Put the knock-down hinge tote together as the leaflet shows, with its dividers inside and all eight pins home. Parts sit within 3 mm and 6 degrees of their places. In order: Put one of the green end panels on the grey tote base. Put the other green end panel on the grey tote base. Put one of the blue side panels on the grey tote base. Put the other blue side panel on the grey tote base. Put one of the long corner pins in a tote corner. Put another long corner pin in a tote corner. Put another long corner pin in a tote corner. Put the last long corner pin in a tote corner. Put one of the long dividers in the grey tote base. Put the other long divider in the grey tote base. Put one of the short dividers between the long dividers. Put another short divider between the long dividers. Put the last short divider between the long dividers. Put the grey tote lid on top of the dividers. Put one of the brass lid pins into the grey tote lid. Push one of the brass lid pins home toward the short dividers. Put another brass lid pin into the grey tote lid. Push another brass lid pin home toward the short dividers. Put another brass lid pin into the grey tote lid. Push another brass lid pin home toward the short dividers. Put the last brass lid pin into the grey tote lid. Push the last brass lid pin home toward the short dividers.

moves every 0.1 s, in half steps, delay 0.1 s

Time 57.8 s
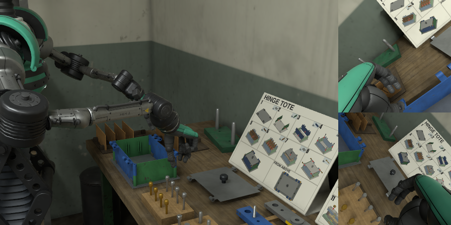C518 R503624521501600503565497576027t515526624i524568625m506568626r490541566l479539559e422566449 L484628619509599505406510466027t515474624i523433625m506432625r490458561l479460555e397582672

R516572490496522501500 L455482596499514504500i500499500r500502503l501501503e417440563
R511550493498514501500 L454482595499512504500r500500502e417434555
R507524496 L454484595497512505500l500500502
L456484594497514505500r500500501
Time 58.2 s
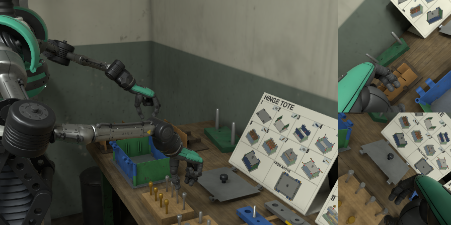C518 R507639518499600501576500564027t515526624i524568625m506568626r490541566l479539559e423572453 L474624639507600504403508475031t515476624i524430625m506430625r490460565l479462558e380569685

L456482594499514504500
L457482596499512504500
L457484596499512504500
L457482596499512504500
